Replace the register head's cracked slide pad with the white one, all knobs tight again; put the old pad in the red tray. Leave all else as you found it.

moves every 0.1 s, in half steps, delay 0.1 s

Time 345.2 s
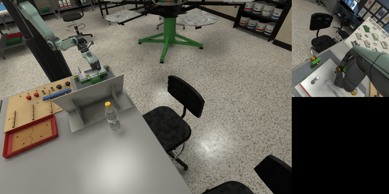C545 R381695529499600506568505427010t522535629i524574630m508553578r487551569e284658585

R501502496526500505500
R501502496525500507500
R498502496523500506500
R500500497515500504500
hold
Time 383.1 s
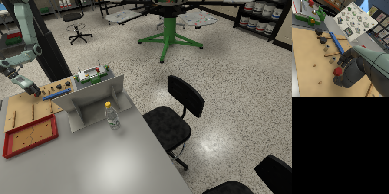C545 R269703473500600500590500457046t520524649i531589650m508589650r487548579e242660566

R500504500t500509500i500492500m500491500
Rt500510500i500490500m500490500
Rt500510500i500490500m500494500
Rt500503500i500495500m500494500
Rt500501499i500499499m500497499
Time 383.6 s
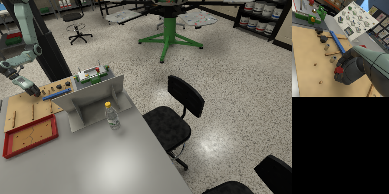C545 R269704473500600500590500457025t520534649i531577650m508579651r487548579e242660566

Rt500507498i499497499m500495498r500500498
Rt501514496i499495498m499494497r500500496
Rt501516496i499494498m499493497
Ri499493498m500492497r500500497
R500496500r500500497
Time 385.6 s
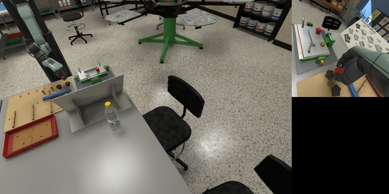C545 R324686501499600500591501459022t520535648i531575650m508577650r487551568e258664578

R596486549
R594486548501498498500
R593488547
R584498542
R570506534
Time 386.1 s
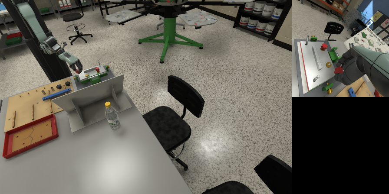C545 R351683514499600500592501460022t520535648i531575650m508577650r487551568e268662579

R546518523
R524526511
R509520505
hold
hold
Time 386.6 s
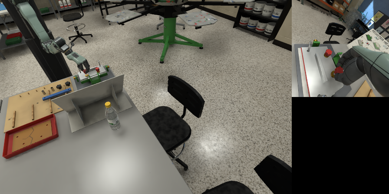C545 R360688519500600501592501460022t520535648i531575650m508577650r487551568e272661581

Rt500515496
hold
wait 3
R498500499
hold
hold
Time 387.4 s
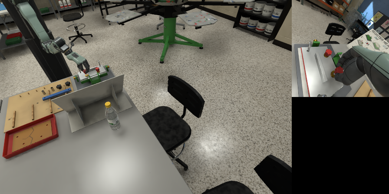C545 R360688519500600500592500460022t520535648i531575650m508577650r487551568e271661581

hold
R499500502500498500500
R497504500
R498508499
R500512500
R500516500
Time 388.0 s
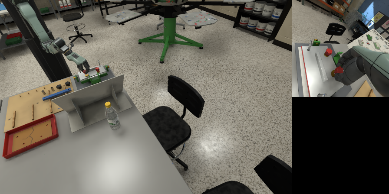C545 R359689519500600500592500461022t520535648i531575650m508577650r487551568e271662581

R500516500497500500500
R500510500
R499504502500500500500
hold
R498502499
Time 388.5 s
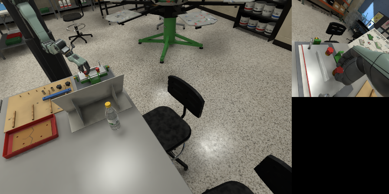C545 R359691519500600500592500461022t520535648i531575650m508577650r487551568e270662582

hold
R498504499
R498506499500504500500
R498506499500528500500
R498506499500554500500
R498506499500566500500
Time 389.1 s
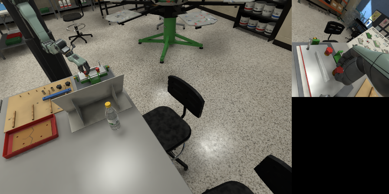C545 R359692519500600500588500453022t520535648i531575650m508577650r487551568e270662583

R498506499500568503500
R498506499500570503500
R498506499500570500500
R497506500500570500500
R497506500500572503500
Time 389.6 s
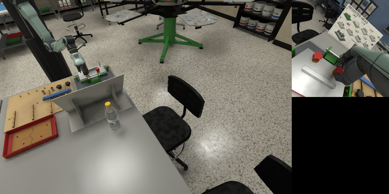C545 R360692519501600500542500409022t520535648i531575650m508577650r487551568e274662588

R498506499500576503500
R497502500499562502500
R497496500500532503500
R497492500
R496486499
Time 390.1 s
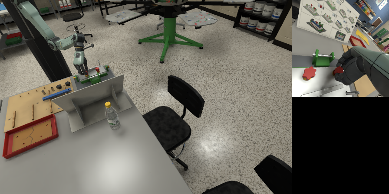C545 R360691519500600500488500401022t520535648i531575650m508578650r487551568e285658586

R497484500
R497486500
hold
hold
R496494499t499508498i499496499m500495498
R497498498t500501500i500499500m500499500
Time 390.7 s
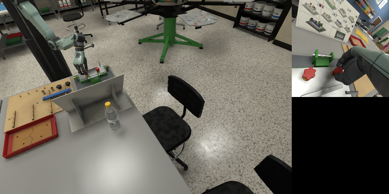C545 R360691519499600501488500401023t520535648i531576650m508578650r487551568e285658586

R496498499498504499500t500499500i500501500m500501500
R497498498498508499500t500501500
R497500488500506500500t500501500
R497500478i500501500m500501500
R507500475t500500499i500504500m500504500
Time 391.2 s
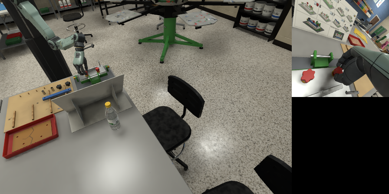C545 R359691517500600500484500401030t520529650i531577650m508579650r487551568e286657585

R517502475t500502498i500505500m500505500
R516502469t502506498i500503500
R510500465t503510498
R497500465t502515498
R485500468t499518497
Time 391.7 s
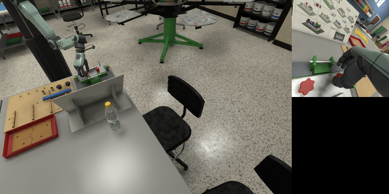C545 R362691512500600500484500401045t521518649i531581650m508584650r487551568e290654582

R472498478t496517497
R464500487t493512498
R477502497t492504499
R494500501t497496501i500501500r500499502
Rt500493502m500499500r500499506
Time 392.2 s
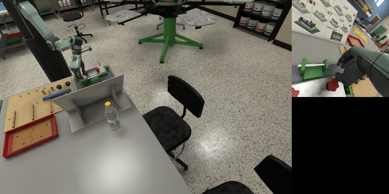C545 R357691507500600500484500401025t520538646i531581650m508584650r487551568e287656581

Rt501492503r500497508
R499500502t501491503r500499506
R490502510t502491502r500499503
R482502519t501491501r500500501
R484502531t499489501
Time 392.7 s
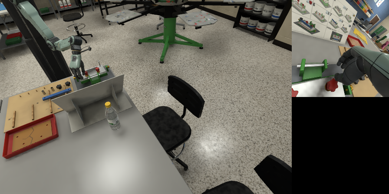C545 R356691507500600500484500401028t521535648i531582650m508583650r487549576e286656581

R493502535t498487502
R506504535t499485502
R519504530t502485502
R530502521t504488501
R534500509t506494501
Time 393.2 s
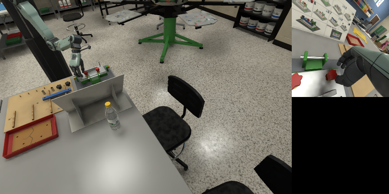C545 R354691514500600500484500401037t515526649i531582650m508583650r487549576e283658585

R534500496t507499501
R526500482t504504500
R514498475t502507500
R503500470t500509499
R493500469t499512499
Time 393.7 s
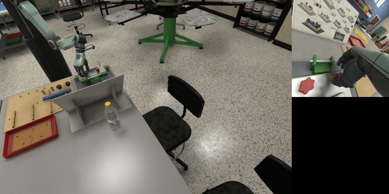C545 R362691512500600500484500401045t523518650i531582650m508583650r487549576e290654582

R481500472t497515498
R469500481t494515498
R463500492t491511498
R465502509t490504499
R473502522t492499499
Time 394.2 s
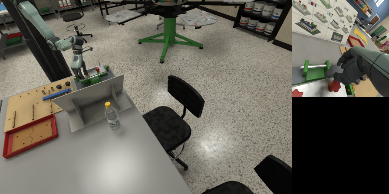C545 R358691506500600500483500401027t523536648i531582650m508583650r487549576e287655581

R486502527t499495501r500500501
R498502529t502493502
R509502527t503492502
R518502526t504490502
R528502519t506489502
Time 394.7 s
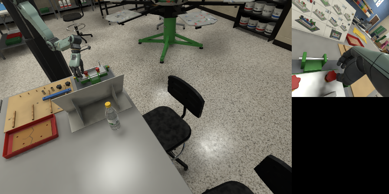C545 R354691513500600500484500401027t514536647i531582650m508583650r487549577e283658585

R538500510t508490502
R539500495t511494501
R532500479t512500501
R516500469t509505500
R503498467t505509499
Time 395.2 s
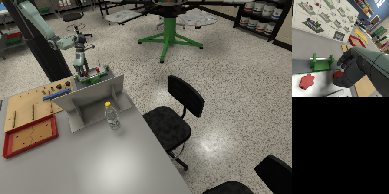C545 R362692514499600500485500401044t521520650i531582650m508583650r487549577e288656584

R491498470t500508499
R480498474t497510499
R472500483t494510499
R467500494t492508499
R465502509t490503499
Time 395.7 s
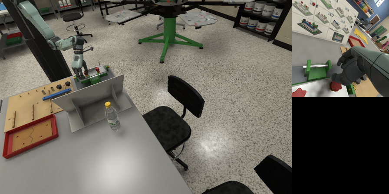C545 R360691507500600500484500401032t530531649i531582650m508583650r487549577e288655581

R473502522t489498499
R485504532t491495500
R498502532t495493501
R511504529t498491502
R522504524t501490502
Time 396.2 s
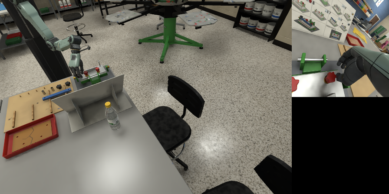C545 R354691512500600500484500401026t515538646i531582650m508583650r487549577e283658584

R529502515t503490502
R535500504t507491502
R536500493t511495502
R530500481t513500501
R516500469t512506500
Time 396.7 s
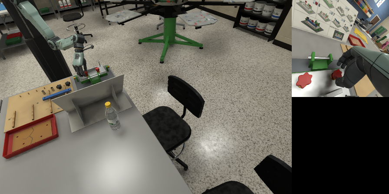C545 R360692515499600500484500401043t512520649i531582650m508583650r487549577e287656584

R501500466t508510499
R489498469t504513499
R480498474t499514499
R482500484t495513498
hold
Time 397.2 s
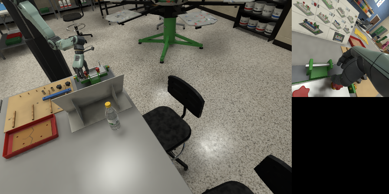C545 R361692508500600500484500401037t529527649i531582650m508583650r487549577e289654581

Rt491503499
Rt493499500
Rt494497501
R497500500t495496501
R490500500t496494501
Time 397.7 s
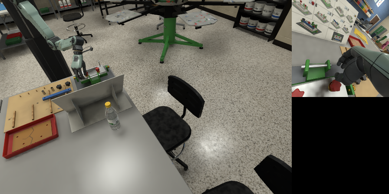C545 R359692507500600500484500401027t521537647i531582650m508583650r487549577e288655580

R486502502t497493501
R486502502t497492501
R486502505t497491501
R489502507t497490501
R490502510t497490501
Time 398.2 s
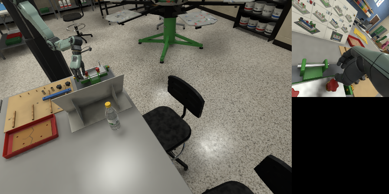C545 R356692507500600500484500401029t519535648i531582650m508583650r487549577e286656581

R489502511t497489501
R492502514t498489501
R495502514t499489502
R496502515t501489502
R499502514
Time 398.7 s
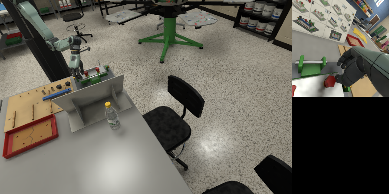C545 R354692509500600500484500401033t516530648i531582650m508583650r487549577e283658583

R502502514t503491501
R503502515t504493501
R503502515t505494501
R506500515t506496500
R509500512t506498500
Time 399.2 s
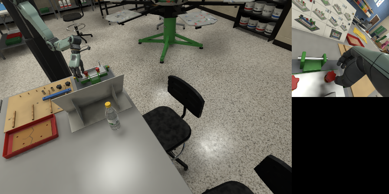C545 R353692512500600500484500401039t516525649i531582650m508583650r487549577e283658584

R510500510t506499500
R513498510t506501500
R514498508
R514498505t506502500
R515498504t507503500
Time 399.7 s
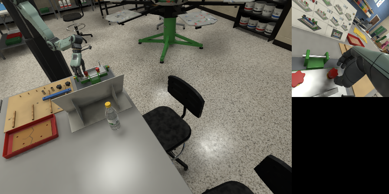C545 R355692515499600500484500401039t518525649i531582650m508583650r487549577e283658585

R516498502t507504500
R517498501t507506500
R517498498t508507500
R516498495t508508500
R516498492t508509499
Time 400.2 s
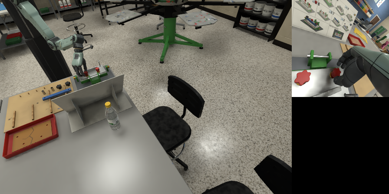C545 R358692516499600500484500401040t518524649i531582650m508583650r487549577e286657585

R516498489t507511499
R515498487t507512498
R514498485t507513498
R498500499500500500500t507515498
Rt507516497
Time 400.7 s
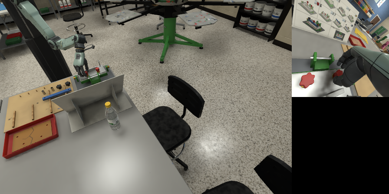C545 R361692515499600500485500401041t520523650i531582650m508583650r487549577e288656584

Rt504516497
R501498493498502499500t502515497
Rt501515497
R502498491
R501496493t500513497i500502500m500502500r500500501
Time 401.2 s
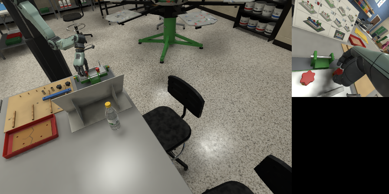C545 R360692517499600501485500401036t523527649i531582650m508583650r487549577e287657585

R498494499498502499500t500510497i500505500m500505500r500500502
R496494505497498498500t500508497i500505500
R496494502497470498500t499507498
R496494499498440499500t498504498r500500501
R496496499500428500500t497503499
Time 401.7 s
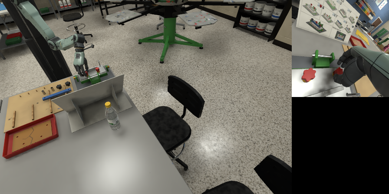C545 R360692518500600499494499400038t523530648i531588650m508588650r487549579e283659586

R495498496501428498500t496501500
R496498495501430498500t496500500
R498498496498430499500t496499500
R501498498500432497500t497498500
R501500498501434498500t498498501
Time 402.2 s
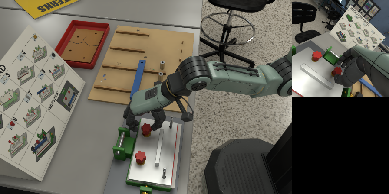C550 R502674364500600500400500504039t519529648i531588650m508588650r487549580e610645391

R498500502498432500500t500497501
R498498502498432500500t501496501
R498498502498446502500
R498498500498472502500t501498500
hold
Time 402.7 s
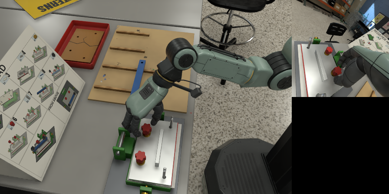C550 R502674365499600499415499447044t519525649i531588650m508588650r487549580e606644396

hold
hold
hold
R502502500502500498500t500501500i500498500m500498499
R506504498t500505500i500495500m500494499
